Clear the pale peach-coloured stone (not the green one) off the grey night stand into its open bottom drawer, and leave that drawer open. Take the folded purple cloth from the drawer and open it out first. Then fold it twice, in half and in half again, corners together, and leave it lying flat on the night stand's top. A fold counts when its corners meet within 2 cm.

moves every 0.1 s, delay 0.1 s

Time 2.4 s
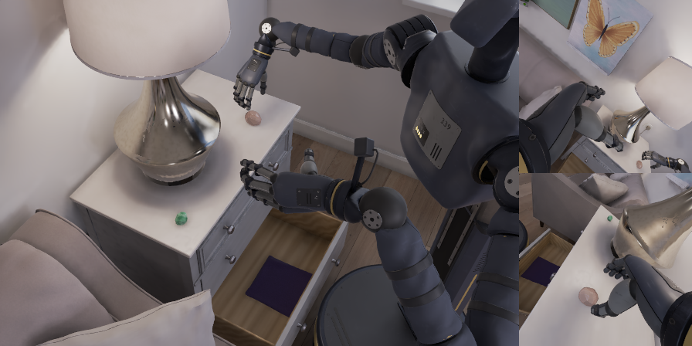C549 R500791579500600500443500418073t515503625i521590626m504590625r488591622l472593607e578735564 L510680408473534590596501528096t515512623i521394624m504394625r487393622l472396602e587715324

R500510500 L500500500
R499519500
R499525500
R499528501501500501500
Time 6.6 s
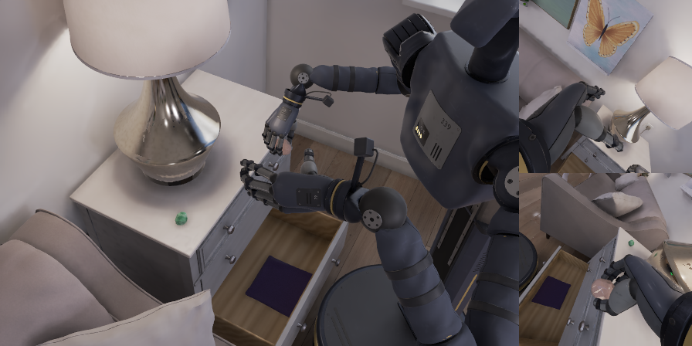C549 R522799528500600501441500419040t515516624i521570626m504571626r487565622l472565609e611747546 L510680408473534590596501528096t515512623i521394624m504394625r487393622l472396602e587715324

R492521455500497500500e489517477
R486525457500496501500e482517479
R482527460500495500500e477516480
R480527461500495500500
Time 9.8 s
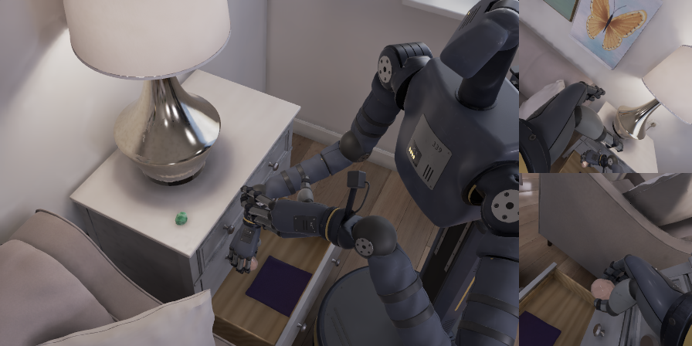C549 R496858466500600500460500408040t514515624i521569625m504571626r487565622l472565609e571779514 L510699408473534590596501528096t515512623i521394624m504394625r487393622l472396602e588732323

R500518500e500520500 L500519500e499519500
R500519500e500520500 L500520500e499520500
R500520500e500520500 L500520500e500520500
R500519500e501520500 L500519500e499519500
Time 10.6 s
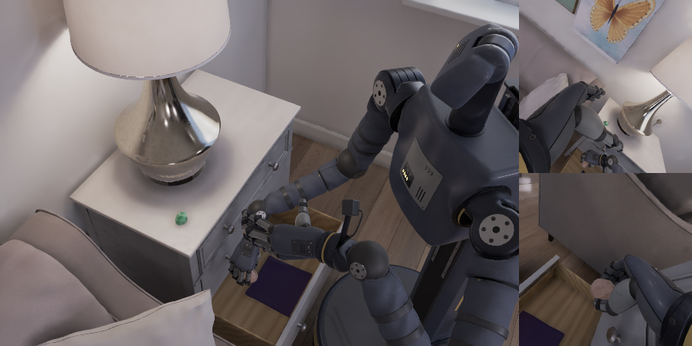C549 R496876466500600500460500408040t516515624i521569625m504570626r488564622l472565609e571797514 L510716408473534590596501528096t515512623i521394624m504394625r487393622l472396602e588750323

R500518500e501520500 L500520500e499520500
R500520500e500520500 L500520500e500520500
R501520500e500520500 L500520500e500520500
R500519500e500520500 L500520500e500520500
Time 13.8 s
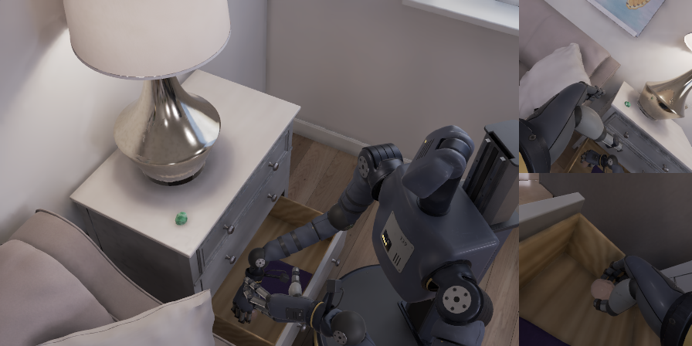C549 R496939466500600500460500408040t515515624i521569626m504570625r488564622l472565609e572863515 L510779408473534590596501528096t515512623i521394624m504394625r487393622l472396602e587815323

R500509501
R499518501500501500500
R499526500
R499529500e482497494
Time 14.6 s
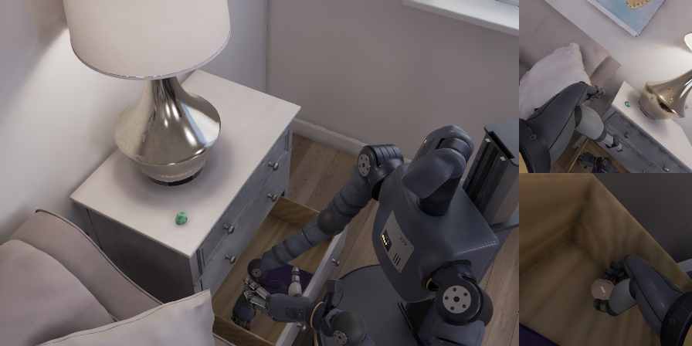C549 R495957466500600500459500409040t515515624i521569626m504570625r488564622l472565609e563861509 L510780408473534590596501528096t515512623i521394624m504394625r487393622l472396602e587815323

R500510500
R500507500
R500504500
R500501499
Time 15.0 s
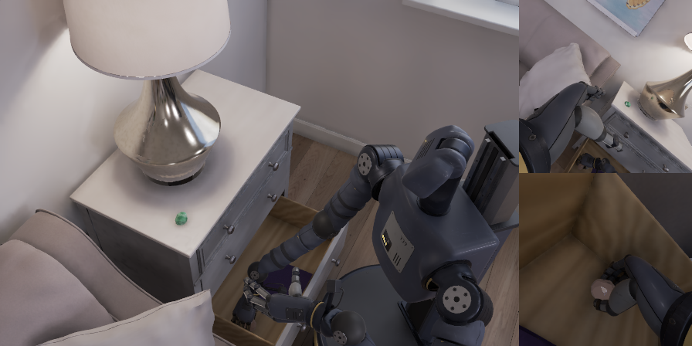C549 R495962466500600500459500409040t515515624i521569626m504570625r488564622l472565609e558860505 L510780408473534590596501528096t515512623i521394624m504394625r487393622l472396602e587815323

hold
hold
Rt499517498i499492498m501493498r500498499
Rt500506499i500497499m500498499r500499500
Rt500499500i500501500m500501500r500501500l500501500
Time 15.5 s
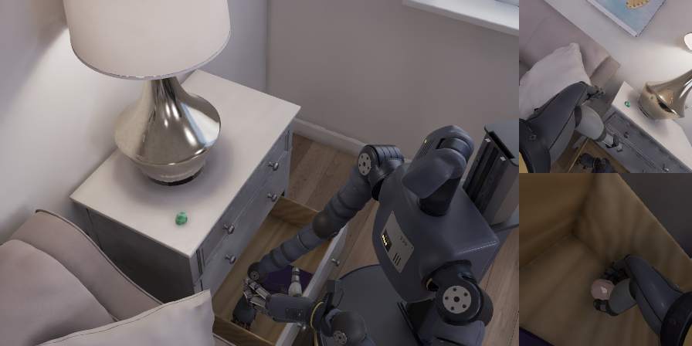C549 R495962466500600500459500409040t515514625i521569625m504570625r488564621l472565609e558860504 L510780408473534590596501528096t515512623i521394624m504394625r487393622l472396602e587815323

Rt500498500i500502500m500502500r500502500l500503500
Rt500497500i500504500m500503500r500504500l500504500
Rt500497500i500504500m500504500r500505500l500505500
Rt500492500i500514500m500512500r500515500l499518500
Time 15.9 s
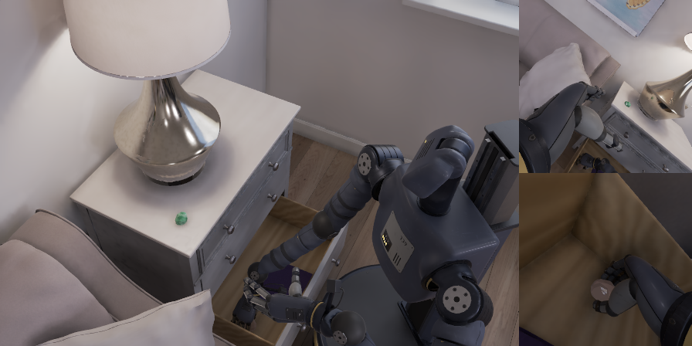C549 R495962466500600500459500409047t515511624i521572625m504573625r488567622l472568609e558860504 L510780408473534590596501528096t515512623i521394624m504394625r487393622l472396602e587815323

Rt500496500i500512500l500518500
Rt500499500r500512500
Rt500503500i500502500r500507500l501504499
Rr500504500
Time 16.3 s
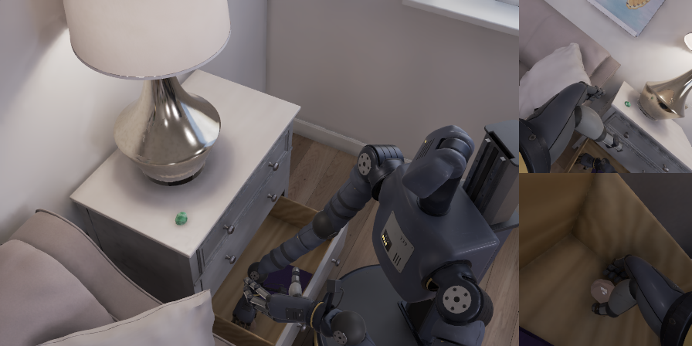C549 R495962466500600500459500409062t515507624i521584626m504584625r487582622l472587609e558860504 L510780408473534590596501528096t515512623i521394624m504394625r487393622l472396602e587815323

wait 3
R500499500
R500488500
R501476501
R508467502499496500500
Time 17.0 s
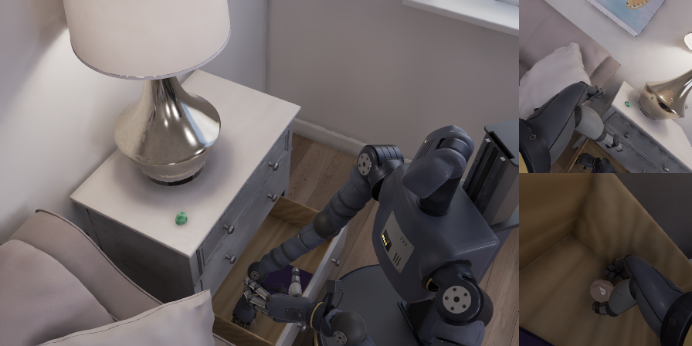C549 R495960466500600500459500409061t515509625i521585626m504584625r487585622l472587609e560860506 L510780408473534590596501528096t515512623i521394624m504394625r487393622l472396602e587815323

R516465502499491500500
R525478504500487500500
R531494505500483499500
R532502506500482499500
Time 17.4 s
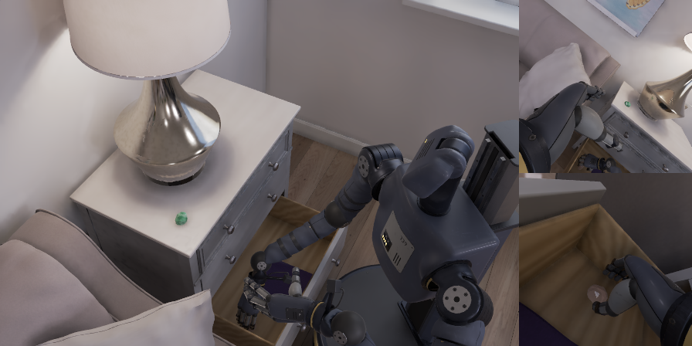C549 R502947467499600500470500405061t515509625i521585626m504584625r487585622l472587609e570862518 L510780408473534590596501528096t515512623i521394624m504394625r487393622l472396602e587815323

R530502505500483500500
R523502504499487500500
R516501502499492499500
R508501502500496499500
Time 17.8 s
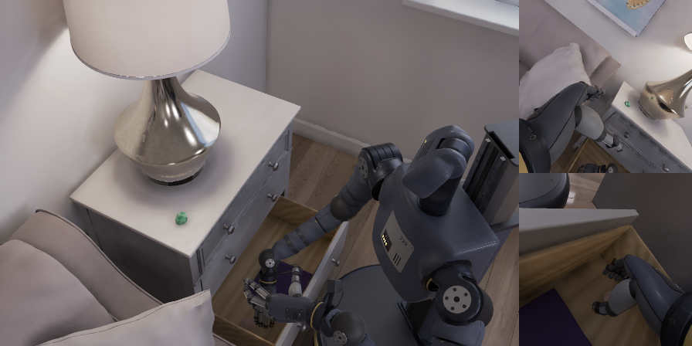C549 R514947469500600500494500400061t515509625i521585626m504584625r487585622l472587609e574861523 L510780408473534590596501528096t515512623i521394624m504394625r487393622l472396602e587815323

hold
R500500500
hold
hold
Rt500498500i500503500m500502500r500499500
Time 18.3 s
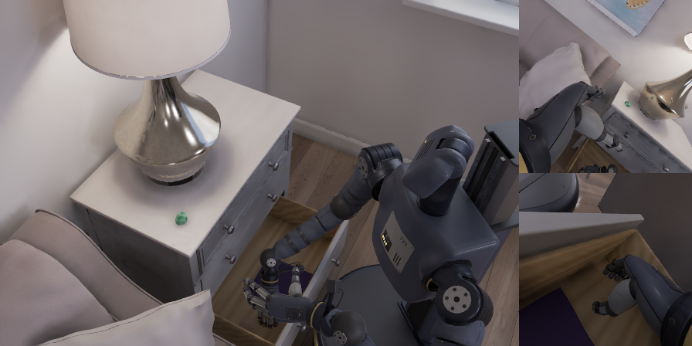C549 R516948470500600500498500400061t515509625i521585626m504584625r487585622l472587609e575861524 L510780408473534590596501528096t515512623i521394624m504394625r487393622l472396602e587815323

Rt500491501i501510501m501507501r500484495l501492501
Rt500484500i502517500m502514501r501462478l504469495
Rt500482498i502516498m502518500r502460459l507453473
Ri502510498m502514499r503475457l505464457
Rm501508499r502492472l503485462
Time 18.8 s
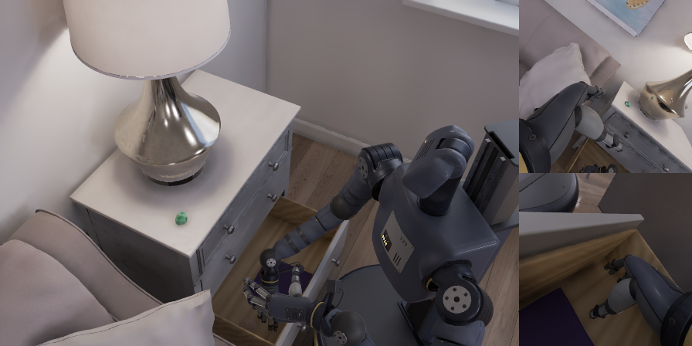C549 R516948470500600500498500400092t515494625i523602625m505598626r489547598l476553602e575861524 L510780408473534590596501528096t515512623i521394624m504394625r487393622l472396602e587815323

Rl500498480
Rl500500494
Rr500501495l500501496
Rl500501496
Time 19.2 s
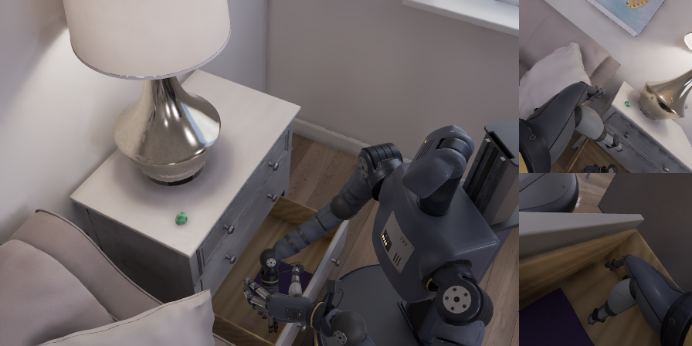C549 R516948470500600500498500400096t515488623i524604625m506606625r490539570l479538563e575861524 L510780408473534590596501528096t515512623i521394624m504394625r487393622l472396602e587815323

hold
hold
hold
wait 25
R499509501500497500500t500513502i500491501m500492500
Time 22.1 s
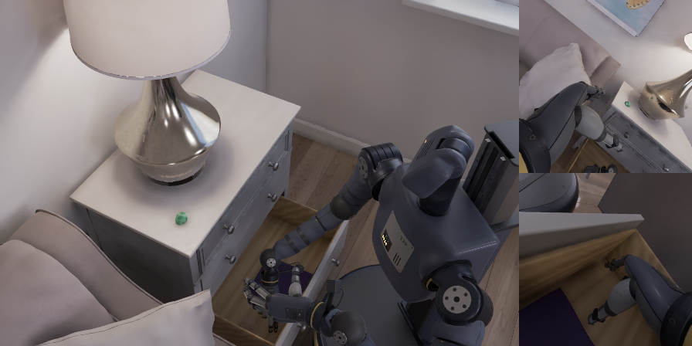C549 R516948470500600500498500400096t515488623i524605625m506606625r490541566l478539559e575861524 L510780408473534590596501528096t515512623i521394624m504394625r487393622l472396602e587815323

R498519501500495500500t500517502i500488501m500488500
R498523501501494501500t500514501i500488500m500488500
R498523502501494501500t500509499i500491499m500488500
R498520502500495500500t500509499i500490499m500488500
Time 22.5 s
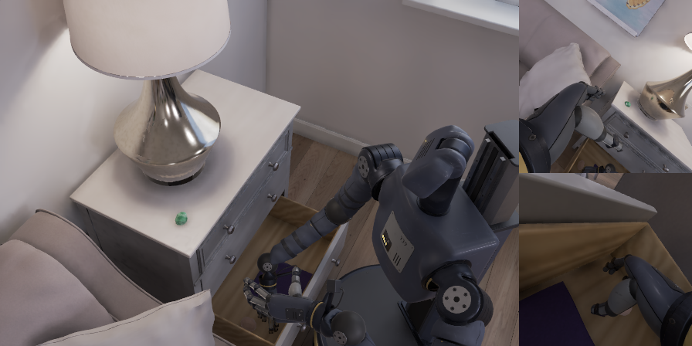C549 R516956470500600500505500400073t515504625i524591626m506594625r490541566l478539559e570861520 L510780408473534590596501528096t515512623i521394624m504394625r487393622l472396602e587815323

R498517502500496500500t500506500i500495500m500489500
R499510501t500505500i500494500m500495500
Rt500501500i500498500m500499500
R500500500t500508500i500495500m500498500r500500499l500501499
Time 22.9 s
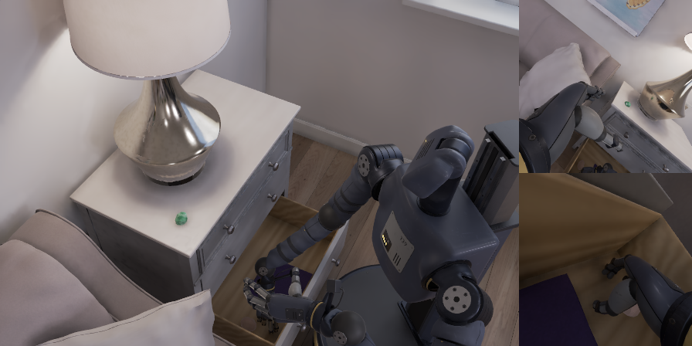C549 R515962471500600500510500401055t515512624i524582625m506582625r490541566l478539559e564861514 L510780408473534590596501528096t515512623i521394624m504394625r487393622l472396602e587815323

Rt500502500i500499500r499500500l501500500
Rt500499500m500499500
R500501500t500497500r500500501l500500501
R500502500
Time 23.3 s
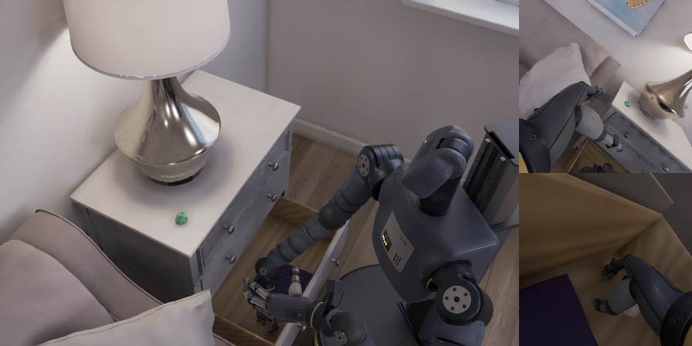C549 R515962471500600500510500401052t515514624i524581625m506581625r490540566l479539559e564861514 L510780408473534590596501528096t515512623i521394624m504394625r487393622l472396602e587815323

R500502500
R500502499500499500500m500499500
hold
R500500500
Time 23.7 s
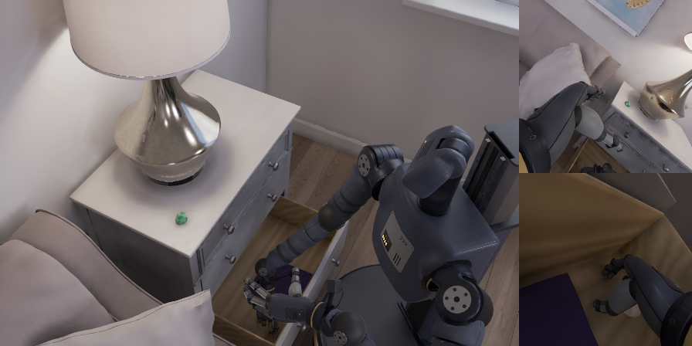C549 R515963471500600500511500401052t515513624i524581625m506581625r490541566l478539560e563861513 L510780408473534590596501528096t515512623i521394624m504394625r487393622l472396602e587815323

hold
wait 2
R500501500
R500502500
R500502500
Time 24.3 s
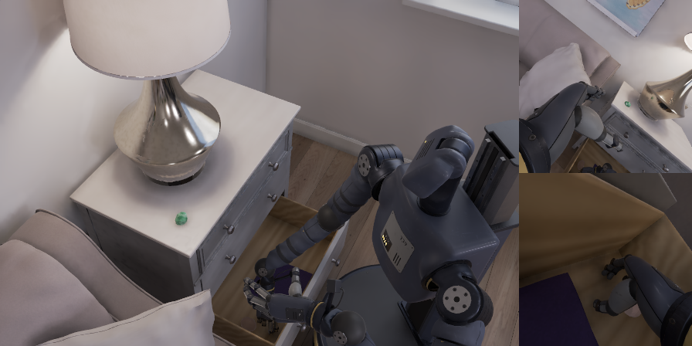C549 R515963471500600500511500401052t515513624i524581625m506580625r490541566l478539560e563861512 L510780408473534590596501528096t515512623i521394624m504394625r487393622l472396602e587815323

R500502500m500501500
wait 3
R500502501
Ri500500501
Rm500502501
Ri500499500
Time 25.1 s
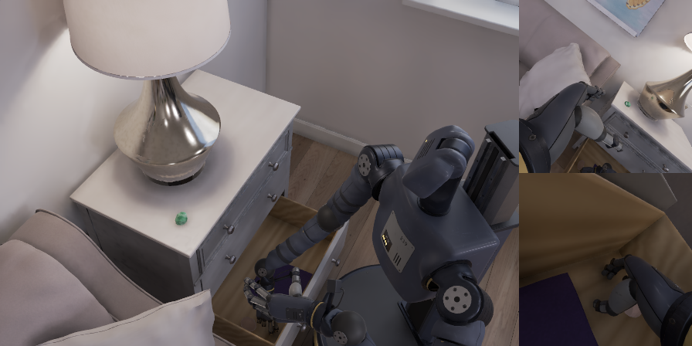C549 R515963471500600500511500401052t515513624i524581625m506580625r490541566l478539560e562861512 L510780408473534590596501528096t515512623i521394624m504394625r487393622l472396602e587815323

Rm500501500
hold
Ri499500500
hold
R501501501
R503493505
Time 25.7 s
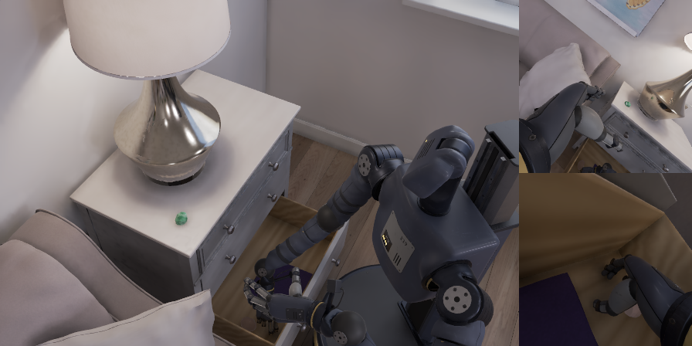C549 R515963471500600500511500401052t515513624i524580625m506581625r490541566l478539560e562861512 L510780408473534590596501528096t515512623i521394624m504394625r487393622l472396602e587815323

R507484510501501500500m500500501
R515481520m500499500
R522484530i501500500
R526491537
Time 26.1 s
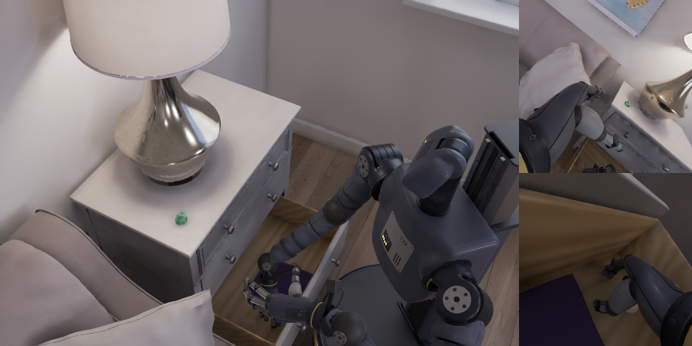C549 R519958476500600501510501401053t515513624i523580625m506581626r490541566l478539560e570861521 L510780408473534590596501528096t515512623i521394624m504394625r487393622l472396602e587815323

R528498539
R528501541
R527502540
R523507534
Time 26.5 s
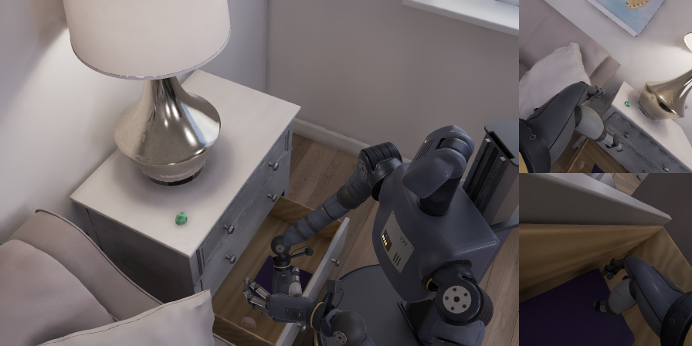C549 R531955492500600501510501401052t515513624i524580625m506580625r490541566l478539560e582858535 L510780408473534590596501528096t515512623i521394624m504394625r487393622l472396602e587815323

R518514525
R510517514
R503516505
R500509500
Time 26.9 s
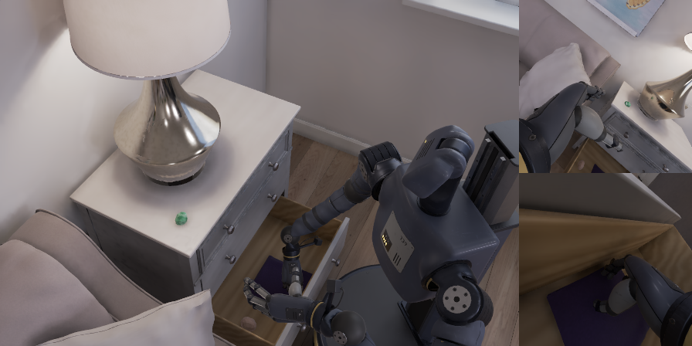C549 R539961504500600501510501401052t515513624i524580625m506580625r490541566l478539560e586856538 L510780408473534590596501528096t515512623i521394624m504394625r487393622l472396602e587815323

R501503500
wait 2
R500500500
R500500500500499500500
Ri499500500
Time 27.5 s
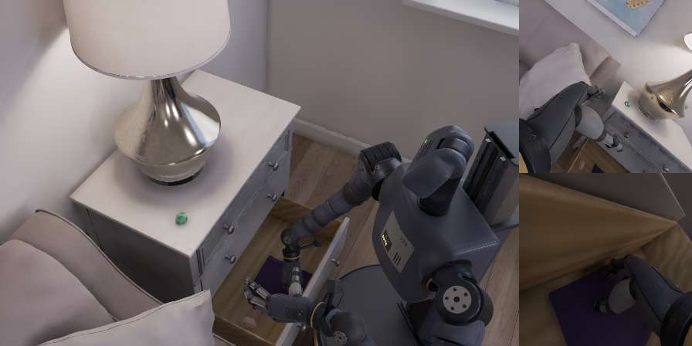C549 R539963504500600501510501400052t515513624i524580625m506580625r490541566l478539560e585857536 L510780408473534590596501528096t515512623i521394624m504394625r487393622l472396602e587815323

hold
Ri500501500
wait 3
R500499500
hold
hold
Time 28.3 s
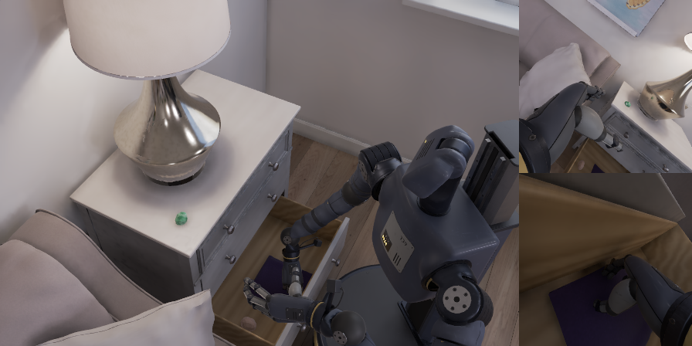C549 R539962504500600500511500401053t515513624i524581625m506580625r490541566l478539560e585857536 L510780408473534590596501528096t515512623i521394624m504394625r487393622l472396602e587815323

hold
Rt500505500i500495500m500495500
hold
Rt500505500i500495500m500495500
Rt500504500i500495500m500495500
Rt500504500i500495500m500495500
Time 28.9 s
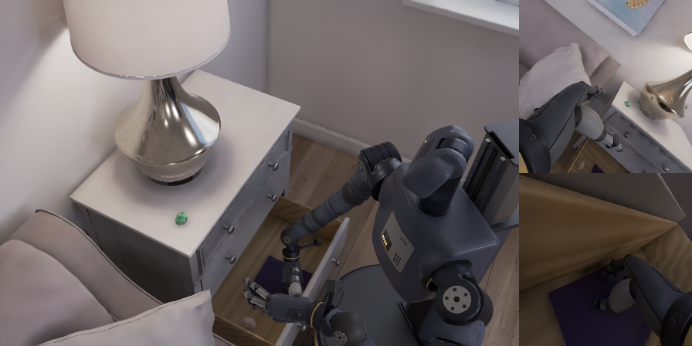C549 R539962504500600501511501401043t515518624i524576625m506575625r490541566l478539560e585857536 L510780408473534590596501528096t515512623i521394624m504394625r487393622l472396602e587815323

Rt500504500i500495500m500495500
Rt500504500i500495500m500495500
Rt500504500i500495500m500495500
Rt500504500i500495500m500495500
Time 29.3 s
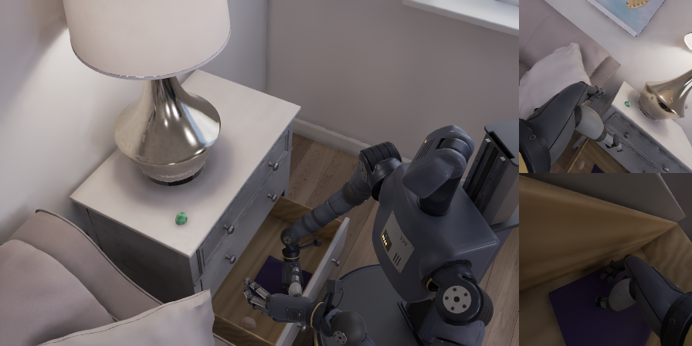C549 R539962504500600501511501401032t515522624i524570625m506569625r490541566l478539560e585857536 L510780408473534590596501528096t515512623i521394624m504394625r487393622l472396602e587815323

Rt500505500i500495500m500495500
Rt500505500i500495500m500495500
Rt500505500i500495500m500495500
Rt500505500i500495500m500495500
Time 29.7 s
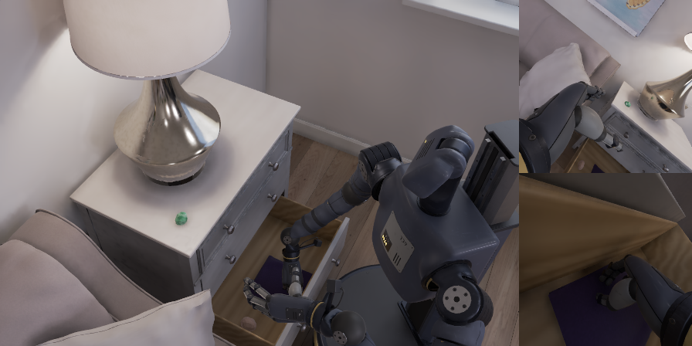C549 R539962504500600501511501401021t515528625i524564625m506562625r490541566l478539560e585857536 L510780408473534590596501528096t515512623i521394624m504394625r487393622l472396602e587815323

Rt500505500i500495500m500495500
Rt500505500i500494500m500495500
Rt499505500i500494500m500495500
Rt499505500i500494500m500495500
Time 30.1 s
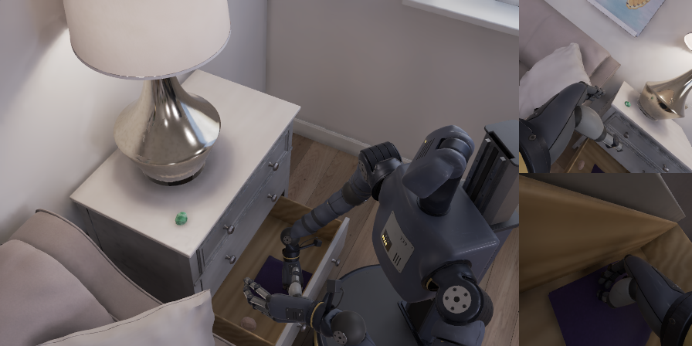C549 R539962504500600501511501401008t516534625i524557626m506556625r490541566l478539560e585857536 L510780408473534590596501528096t515512623i521394624m504394625r487393622l472396602e587815323

Rt500505500i500494500m500495500
Rt500505500i500494499m500495500
Rt500506500i500495499m500495500
Rt500506500
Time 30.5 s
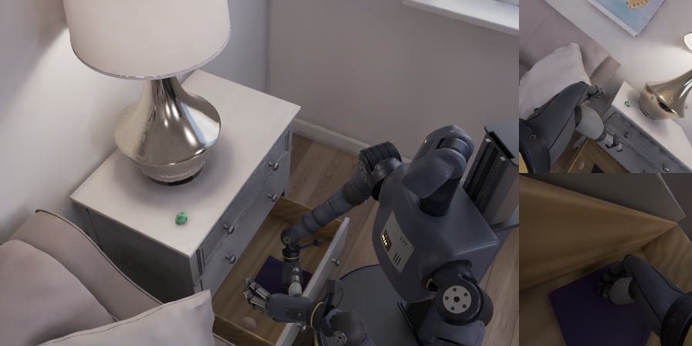C549 R539962504500600501511501401000t515539625i524550626m506550626r490541566l478539560e585857536 L510780408473534590596501528096t515512623i521394624m504394625r487393622l472396602e587815323

Rt500507499
Rt501509497i498496499m499495498r500500499
Rt502521491i496489496m498489494r500500497l501500498
Rt504532483i494484492m498483489l501500497
